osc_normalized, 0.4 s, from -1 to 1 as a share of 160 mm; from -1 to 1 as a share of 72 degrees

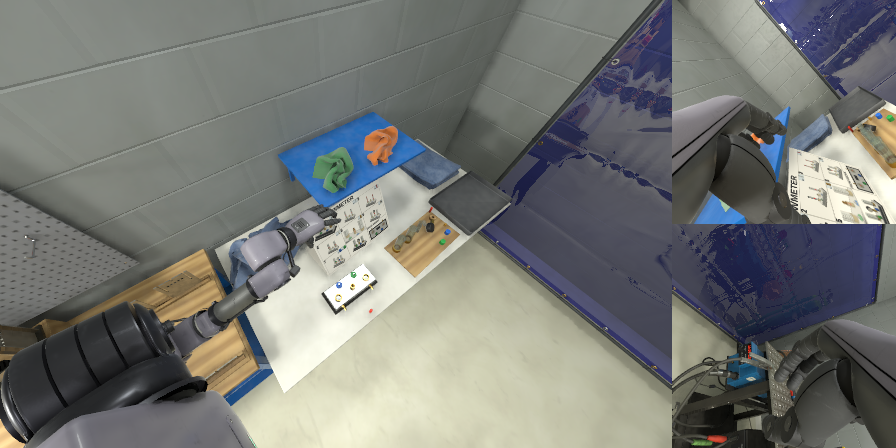R 448 -803 1161, -9 -56 -83, 79 -55 29, 36, tips 15 22 124, 23 72 125, 5 73 125, -11 40 66, -27 38 60. L 433 321 1221, 48 6 -88, -88 8 -47, 96, tips 15 12 123, 26 -105 124, 5 -106 125, -16 -106 122, -40 -102 103. Base. Head 44 58. Camera 210 48 1823, 38 37 -85, 70 -72 0

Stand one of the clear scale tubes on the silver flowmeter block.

[0.000, 0.000, 0.000, 0.000, 0.000, 0.000, 0.25, 0.000, 0.000, 0.000, 0.000, 0.000, 0.000, 0.000, 0.000, 0.000, 0.000, 0.000, 0.000, 0.000, 0.000, 0.000, 0.000, 0.000, 0.000, 0.000, 0.000, 0.000, -1.00, 0.000, 0.000, 0.000, 0.000, 0.000, 0.000, 0.000, 0.000, 0.000, 0.000, 0.000, 0.000, 0.000, 0.000, 0.000, -0.107, -0.334, 0.141, 0.000, 0.000]
